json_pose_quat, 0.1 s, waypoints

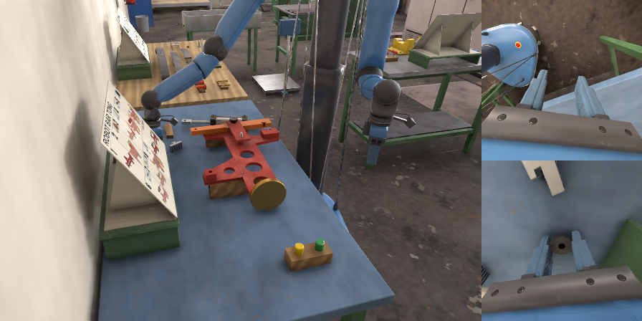R 532 -501 18, 9 -6 -99, 52 86 0, 33. L 397 309 148, 0 0 -100, 99 10 0, 46. Base. Camera 1491 351 765, -76 -36 -54, -43 90 0
{"right": {"position": [0.532, -0.501, 0.018], "rotation": [0.049, 0.268, 0.962, -0.015], "gripper": 0.033}, "left": {"position": [0.397, 0.309, 0.148], "rotation": [0.001, -0.670, -0.742, -0.001], "gripper": 0.046}, "base": [0.000, 0.000, 0.000]}

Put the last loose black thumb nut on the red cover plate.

{"right": {"position": [0.531, -0.499, 0.026], "rotation": [0.051, 0.275, 0.960, -0.016], "gripper": 0.000}}
